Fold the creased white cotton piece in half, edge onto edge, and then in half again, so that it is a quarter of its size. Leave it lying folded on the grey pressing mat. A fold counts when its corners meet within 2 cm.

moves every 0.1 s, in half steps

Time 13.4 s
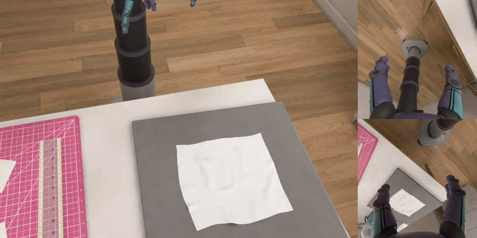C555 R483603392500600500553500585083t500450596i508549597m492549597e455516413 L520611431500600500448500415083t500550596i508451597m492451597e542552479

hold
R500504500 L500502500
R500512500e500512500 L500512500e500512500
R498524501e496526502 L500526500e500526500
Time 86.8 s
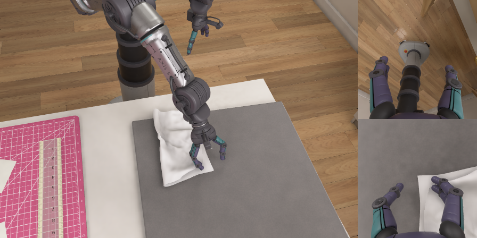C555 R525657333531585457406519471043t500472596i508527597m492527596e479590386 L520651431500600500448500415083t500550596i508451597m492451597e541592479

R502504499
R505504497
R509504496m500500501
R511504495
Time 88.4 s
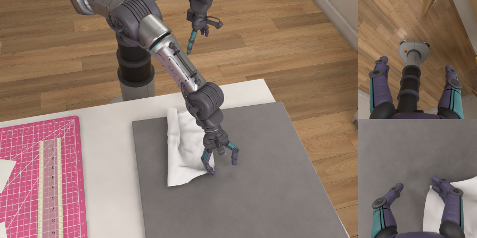C555 R532657330530585456406519471043t500472596i508527597m492528597e483599385 L520651431500600500448500415083t500550596i508451597m492451597e541592479

hold
Rt500502500i500498500m500497500
R500500500t500505500i500495500m500495500
R500494500
R499482503499500498500t500504500i500496500m500495500
R498474505t500505499i500496499e488478499
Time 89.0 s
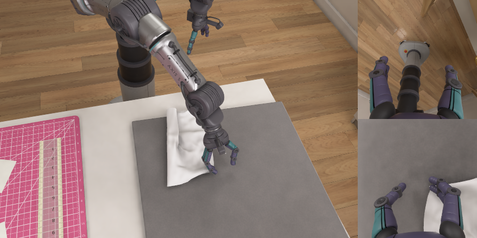C555 R532655330531585457406519471035t500477596i508522597m492524597e482597385 L520651431500600500448500415083t500550596i508451597m492451597e542592479

R496478506497494504500t500514496i500489497m500490498
R496484506495490509500t500502500i500499500m500499500
R498484510494486511500t500496501i500503501
R495484513494484511500i500505501m500503501
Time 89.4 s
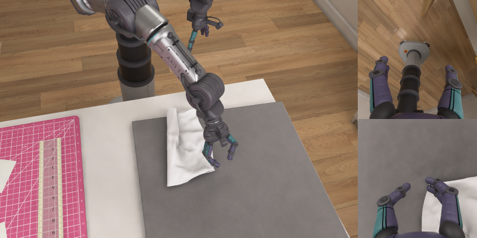C555 R531651332529585456408513464026t500482596i508518596m492520596e481593386 L520651431500600500448500415083t500550596i508451597m492451597e541592479

R494484516493482514500
R493484519492480515500
R491484524492480515500
R489484527492478517500
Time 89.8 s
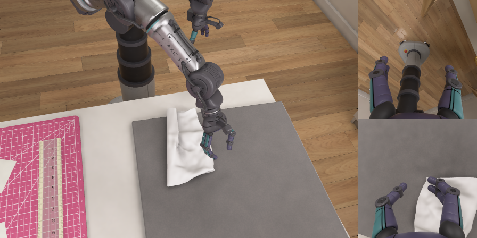C555 R529648336526585455413501451032t500478596i508521597m492521597e480587388 L520651431500600500448500415083t500550596i508451597m492451597e541592479

R488484530491478518500
R487486535491476518500
R486488537491476519500
R485490538490476520500
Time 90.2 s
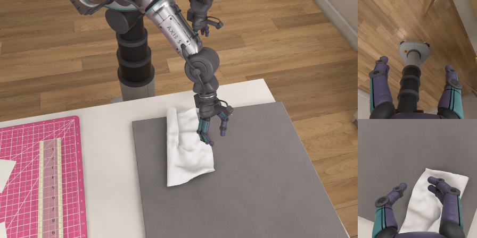C555 R526645343523586453424485436032t500478596i508521597m492521597e480579394 L520651431500600500448500415083t500550596i508451597m492451597e541592479

R485492540490474520500
R485494543490474520500
R484496545490474520500
R482498546490472520500
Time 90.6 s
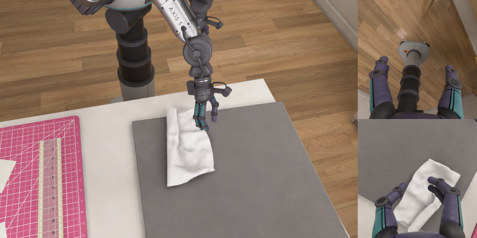C555 R523643353519585450442469425032t500478596i508521597m492521597e480573402 L520651431500600500448500415083t500550596i508451597m492451597e541592479

R480500547490474520500
R479504545490474520500
R480506542491474519500
R479506541491474519500
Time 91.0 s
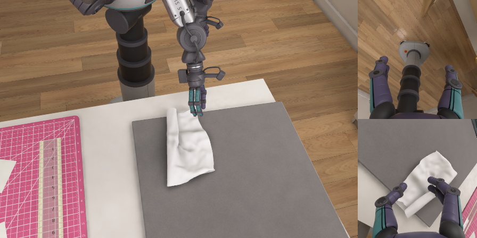C555 R518644362517583447465455418032t500478596i508521597m492521597e482569412 L520651431500600500448500415083t500550596i508451597m492451597e541592479

R480508538491476518500
R484510536491476518500
R486512531491478518500
R486512526491478518500
